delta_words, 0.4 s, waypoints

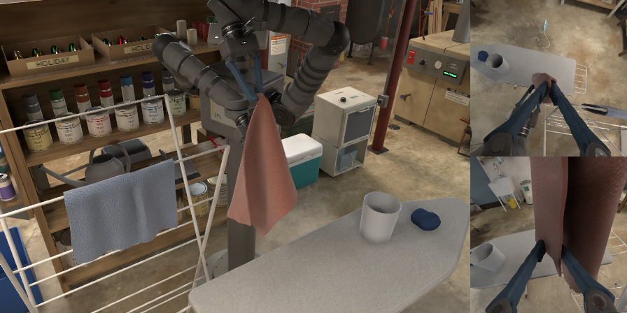R 107 644 957, 41 47 -78, -88 0 -47, 14. L 55 407 949, 32 82 -47, -82 -1 -57, 2. Camera 1832, 0 53 85, 100 0 0

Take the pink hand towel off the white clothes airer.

R left 13 down 14 away 25 L right 0 tipaway 0 close 2
